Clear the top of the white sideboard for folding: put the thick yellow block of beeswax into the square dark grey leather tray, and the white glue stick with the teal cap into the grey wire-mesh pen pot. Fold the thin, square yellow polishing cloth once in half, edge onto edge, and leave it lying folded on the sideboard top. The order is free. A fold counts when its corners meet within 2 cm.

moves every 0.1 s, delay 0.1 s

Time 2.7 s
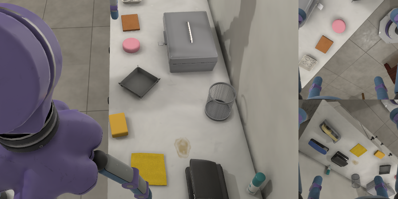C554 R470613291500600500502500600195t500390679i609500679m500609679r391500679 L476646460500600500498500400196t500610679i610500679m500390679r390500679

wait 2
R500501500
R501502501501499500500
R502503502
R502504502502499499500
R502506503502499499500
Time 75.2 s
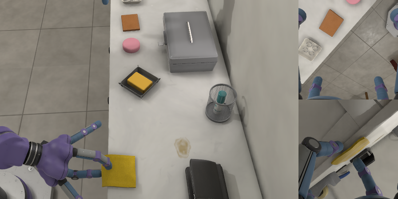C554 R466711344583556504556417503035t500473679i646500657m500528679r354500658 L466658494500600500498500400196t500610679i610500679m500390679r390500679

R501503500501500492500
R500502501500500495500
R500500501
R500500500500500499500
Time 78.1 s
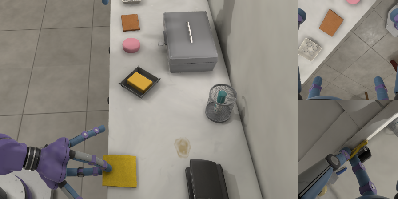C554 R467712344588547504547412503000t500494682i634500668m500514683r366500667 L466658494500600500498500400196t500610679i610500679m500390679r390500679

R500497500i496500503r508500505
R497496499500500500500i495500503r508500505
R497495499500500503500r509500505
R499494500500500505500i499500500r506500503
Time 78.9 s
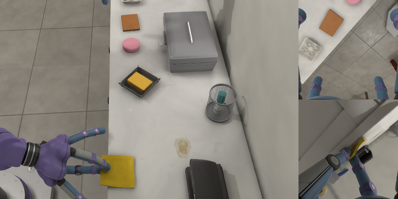C554 R466709344583555504555416503000t500494682i623500674m500514682r382500676 L466658494500600500498500400196t500610679i610500679m500390679r390500679

R503495500500500509500
R504495500500500509500i497500501r501500500
R504496500499500508500
R504497501499500507500i497500501
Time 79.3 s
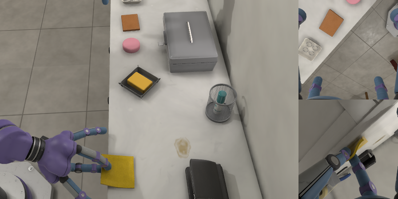C554 R467708344576565504565424503000t500494682i619500676m500514682r384500677 L466658494500600500498500400196t500610679i610500679m500390679r390500679

R503497501500500506500i497500501
R501499500500500504500
hold
R500500500
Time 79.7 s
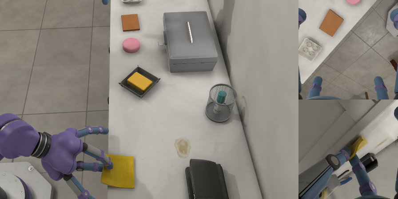C554 R468707344570571504571430504000t500494682i616500677m500513682r385500677 L466658494500600500498500400196t500610679i610500679m500390679r390500679

hold
hold
hold
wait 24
R501499500500500503500
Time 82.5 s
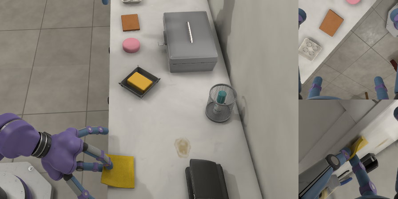C554 R468707344570571504571430504000t500494682i615500677m500513682r385500677 L466658494500600500498500400196t500610679i610500679m500390679r390500679

R501498500499500505500
R502497500499500507500
R503497501499500509500
R505497500499500511500
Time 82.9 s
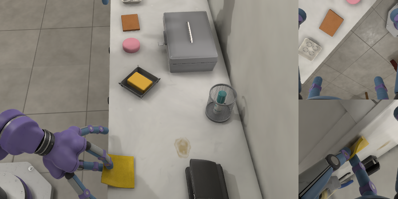C554 R468706344564577503577436504000t500494682i615500677m500513682r385500677 L466658494500600500498500400196t500610679i610500679m500390679r390500679

R505496500499500513500
R506496500499500513500
R506497500499500513500t500514493
R506497500499500513500
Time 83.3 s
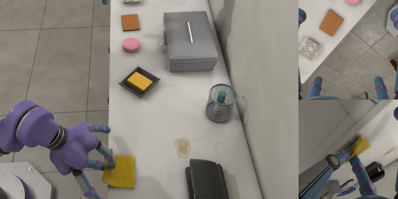C554 R470705344550587502587450505000t500494682i615500677m500513682r385500677 L466658494500600500498500400196t500610679i610500679m500390679r390500679

R506496500499500513500
R507496501499500513500
R507496500499500513500
R507496500499501513500
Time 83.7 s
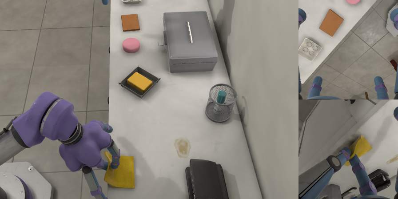C554 R472704344533594502594467506000t500494682i615500677m500513682r385500677 L466658494500600500498500400196t500610679i610500679m500390679r390500679

R506497500499501513500
R507497501499500513500
R508498501499500513500
R508499500499500513500
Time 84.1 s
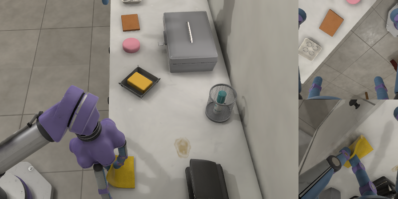C554 R474703344515599500599485505000t500494682i615500677m500513682r385500677 L466658494500600500498500400196t500610679i610500679m500390679r390500679

R507499500499500512500
R508500500499500512500
R509500500499500512500
R509500500499500511500
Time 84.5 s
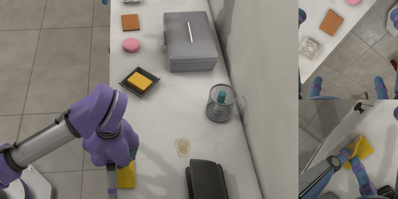C554 R476703344496600500600504506000t500493682i615500677m500513682r385500677 L466658494500600500498500400196t500610679i610500679m500390679r390500679

R507500500499500509500
R505500501499500507500
R504500501500500504500
hold
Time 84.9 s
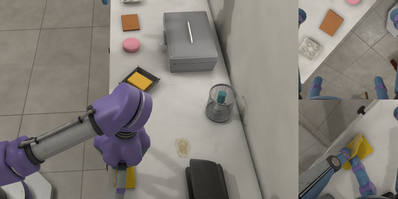C554 R479703344484599499598516506000t500493682i615500677m500513682r385500677 L466658494500600500498500400196t500610679i610500679m500390679r390500679

R501500499
hold
hold
hold
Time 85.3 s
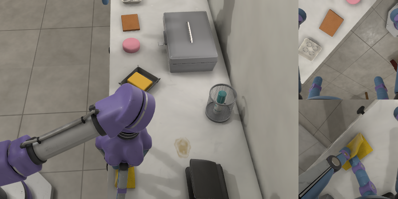C554 R479703344483599499598517505000t500493682i615500677m500513682r385500677 L466658494500600500498500400196t500610679i610500679m500390679r390500679

hold
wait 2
R502500500500500502500
R505501500499500503500
R508503500499500504500
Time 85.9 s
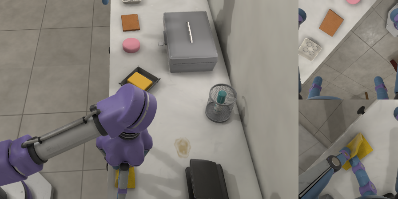C554 R480703344482598499598518506000t500493682i615500677m500513682r385500677 L466658494500600500498500400196t500610679i610500679m500390679r390500679

R508503500500500505500
R508503499500500505500
R507503499499500506500
R506503499499500506500
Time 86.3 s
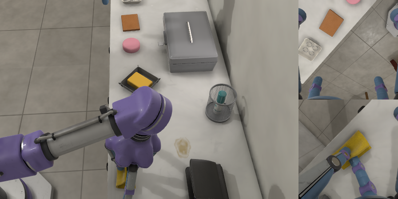C554 R483704344474597498596526505000t500493682i615500677m500513682r385500677 L466658494500600500498500400196t500610679i610500679m500390679r390500679

R505503500500500506500
R504503500500500505500
R503502501500500504500
R502501501499500503500
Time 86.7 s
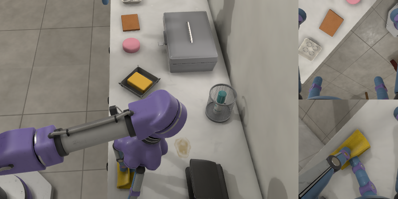C554 R485706344465594498594535505000t500493682i615500677m500513682r385500677 L466658494500600500498500400196t500610679i610500679m500390679r390500679

R501500500499500502500
R500500500500500501500
hold
hold
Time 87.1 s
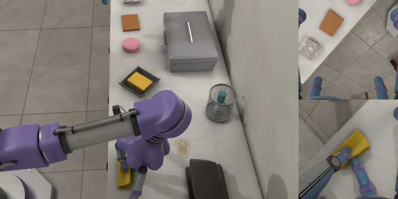C554 R485706344463593498593537505000t500493682i615500677m500513682r385500677 L466658494500600500498500400196t500610679i610500679m500390679r390500679

Rt500512494i503500499m500483491r497500499
Rt500504497i514500493m500491494r486500493
Rt500494497i521500487m500501496r475500485
Rt500494496i524500484m500504497
Rt500485499i518500487m500505498r484500489
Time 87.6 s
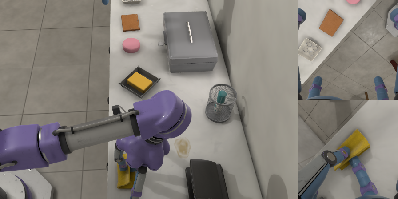C554 R485706344463593498593537505002t500491681i630500669m500513679r368500668 L466658494500600500498500400196t500610679i610500679m500390679r390500679

Rt500491499i512500491r490500492
Rt500497499m500502500
Rt500502499
Rt500502500r497500497
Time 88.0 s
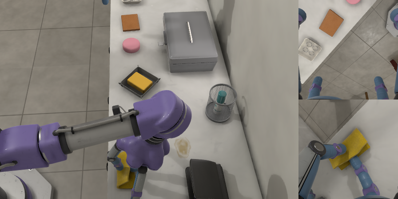C554 R485706344463593498593537505016t500481679i646500658m500517679r357500660 L466658494500600500498500400196t500610679i610500679m500390679r390500679

hold
R501500500t500501500
R503500501500500499500
R504500501
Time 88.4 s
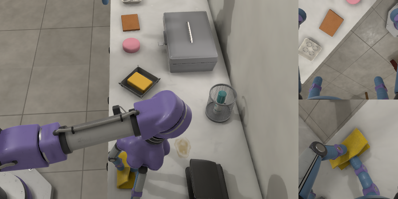C554 R485706344463593498593537505014t500483679i646500657m500517678r357500660 L466658494500600500498500400196t500610679i610500679m500390679r390500679

R505500501500500498500
R507499500500500497500
R508499501500500497500
R508499501500500497500
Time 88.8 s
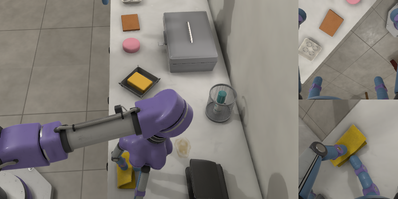C554 R488706344466594498594534505014t500483679i646500657m500517678r357500660 L466658494500600500498500400196t500610679i610500679m500390679r390500679

R507499501500500497500
R506497500501500496500
R506495500501500496500
R506492501500500495500
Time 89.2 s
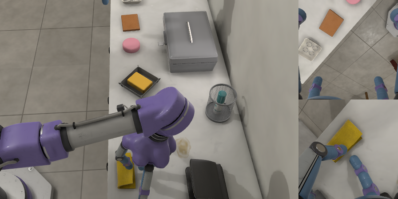C554 R491705344470596498595530505014t500483679i646500657m500517678r357500660 L466658494500600500498500400196t500610679i610500679m500390679r390500679

R505489503500500494500
R503487504501500492500
R502485505501500491500
R501483506501500491500
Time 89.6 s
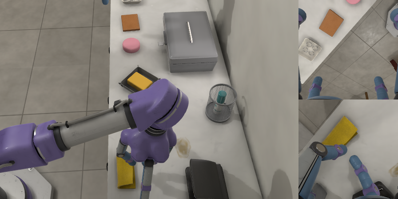C554 R493700345480598499598520505014t500483679i646500657m500517678r357500660 L466658494500600500498500400196t500610679i610500679m500390679r390500679

R501481507500500491500
R501482507500500492500
R501484507501500493500
R501487506501500494500
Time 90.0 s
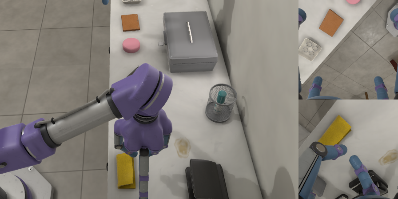C554 R494692349494600499600507505014t500483679i646500657m500517678r357500660 L466658494500600500498500400196t500610679i610500679m500390679r390500679

R501492504500500495500
R501496503500500497500
R500498501
R500499500
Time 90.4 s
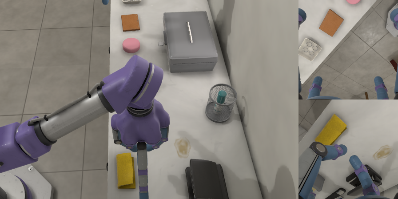C554 R495689350500600500600500505014t500483679i646500657m500517678r357500660 L466658494500600500498500400196t500610679i610500679m500390679r390500679

hold
hold
R500500500
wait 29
R496498501500500499500t500487500m500512500
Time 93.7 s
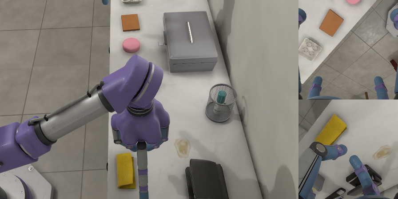C554 R495689350500600500600500505014t500483679i646500657m500517678r357500660 L466658494500600500498500400196t500610679i610500679m500390679r390500679

R491497503500500497500t500479500m500524501
R486496505500500496500t500467500m500535500
R482495506501500496500t500468500m500539500
R478493507501500496500t500465501m500540500
